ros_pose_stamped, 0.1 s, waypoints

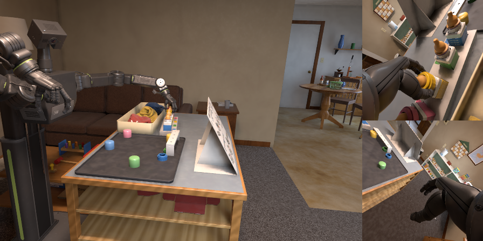R 384 -472 333, 0 0 -100, 96 29 0, 56, tips 13 5 105, 20 74 105, 5 74 105, -9 34 55, -18 33 50. L 589 509 107, -2 1 -100, -91 42 2, 41, tips 14 -11 104, 21 -64 105, 5 -65 105, -8 -36 47, -19 -35 42. Base. Camera 840 -1154 521, -10 96 -27, 99 11 4
right_pose: {position: {x: 0.3837, y: -0.4721, z: 0.3331}, orientation: {x: 0.594, y: 0.804, z: -0.002, w: 0.001}}
right_gripper: {position: 0.0563}
right_thumb: {thumb_x: 0.0129, thumb_y: 0.0048, thumb_z: 0.1047}
right_index: {index_x: 0.0203, index_y: 0.0735, index_z: 0.1054}
right_middle: {middle_x: 0.0051, middle_y: 0.0738, middle_z: 0.1052}
right_ring: {ring_x: -0.0086, ring_y: 0.0336, ring_z: 0.0551}
right_little: {little_x: -0.0179, little_y: 0.0328, little_z: 0.0498}
left_pose: {position: {x: 0.5887, y: 0.5086, z: 0.1071}, orientation: {x: 0.540, y: -0.841, z: -0.011, w: 0.005}}
left_gripper: {position: 0.0408}
left_thumb: {thumb_x: 0.0138, thumb_y: -0.0112, thumb_z: 0.1044}
left_index: {index_x: 0.0205, index_y: -0.0640, index_z: 0.1052}
left_middle: {middle_x: 0.0050, middle_y: -0.0652, middle_z: 0.1050}
left_ring: {ring_x: -0.0084, ring_y: -0.0356, ring_z: 0.0467}
left_little: {little_x: -0.0186, little_y: -0.0354, little_z: 0.0424}
base: {forward: 0.0000, left: 0.0000, turn_left: 0.000}

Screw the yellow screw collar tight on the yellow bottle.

right_pose: {position: {x: 0.3837, y: -0.4727, z: 0.3329}, orientation: {x: 0.593, y: 0.805, z: -0.001, w: -0.001}}
right_gripper: {position: 0.0564}
right_thumb: {thumb_x: 0.0121, thumb_y: 0.0043, thumb_z: 0.1046}
right_index: {index_x: 0.0203, index_y: 0.0735, index_z: 0.1053}
right_ring: {ring_x: -0.0087, ring_y: 0.0338, ring_z: 0.0552}
right_little: {little_x: -0.0174, little_y: 0.0327, little_z: 0.0488}
left_pose: {position: {x: 0.5883, y: 0.5071, z: 0.1066}, orientation: {x: 0.527, y: -0.850, z: -0.001, w: 0.001}}
left_gripper: {position: 0.0434}
left_thumb: {thumb_x: 0.0138, thumb_y: -0.0095, thumb_z: 0.1044}
left_index: {index_x: 0.0205, index_y: -0.0650, index_z: 0.1052}
left_middle: {middle_x: 0.0050, middle_y: -0.0670, middle_z: 0.1051}
left_ring: {ring_x: -0.0085, ring_y: -0.0353, ring_z: 0.0470}
left_little: {little_x: -0.0182, little_y: -0.0350, little_z: 0.0432}
base: {forward: 0.0001, left: 0.0008, turn_left: 0.001}
